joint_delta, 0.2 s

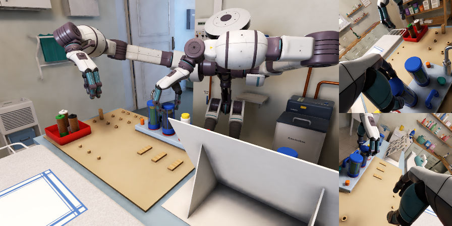R joints -28 118 78 77 126 -77 -47, 791 -435 232, 0 0 -100, 47 88 0, 55, tips 21 21 153, 30 96 155, 6 95 155. L joints 145 26 -94 109 81 -61 47, 685 -135 163, 0 1 -100, -73 68 0, 47, tips 23 -23 153, 31 -91 155, 6 -89 154. Torso joints 281. Base. Camera 1444 192 479, -85 -36 -38, -38 92 -2

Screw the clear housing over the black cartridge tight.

R503500501499500497501501t500499500i500500500m500500500 L474511525473579535313485t502471493i499520496m501508498 T497 B500500500
